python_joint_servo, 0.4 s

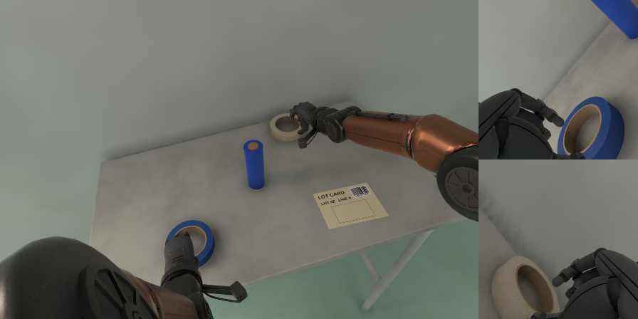R joints -9 79 -17 42 -7 -2 3, 800 -70 59, 43 6 -90, 89 12 44, 23, tips 12 15 105, 12 64 105, 6 37 62, -8 34 55. L joints 4 31 -23 132 -17 -47 -4, 489 295 65, 38 3 -93, -92 -7 -38, 23, tips 13 -14 104, 13 -64 105, 5 -36 63, -8 -34 56. Torso joints 112. Camera 206 206 599, 69 -10 -72, -25 -96 -10
right.servo_j([-0.165, 1.374, -0.288, 0.742, -0.122, -0.028, 0.051])
right.gripper.move(0.023)
right.move_thumb(0.012, 0.015, 0.105)
right.move_index(0.012, 0.064, 0.105)
right.move_middle(0.006, 0.037, 0.062)
right.move_ring(-0.008, 0.034, 0.055)
left.servo_j([0.078, 0.547, -0.396, 2.305, -0.304, -0.821, -0.068])
left.gripper.move(0.023)
left.move_thumb(0.013, -0.014, 0.104)
left.move_index(0.013, -0.064, 0.105)
left.move_middle(0.005, -0.036, 0.063)
left.move_ring(-0.008, -0.034, 0.056)
torso.move(0.112)

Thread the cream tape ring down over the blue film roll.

right.servo_j([-0.137, 1.451, -0.279, 0.667, -0.126, -0.037, 0.047])
right.gripper.move(0.017)
right.move_thumb(0.012, 0.022, 0.105)
right.move_index(0.012, 0.058, 0.105)
right.move_middle(0.006, 0.036, 0.063)
right.move_ring(-0.008, 0.034, 0.056)
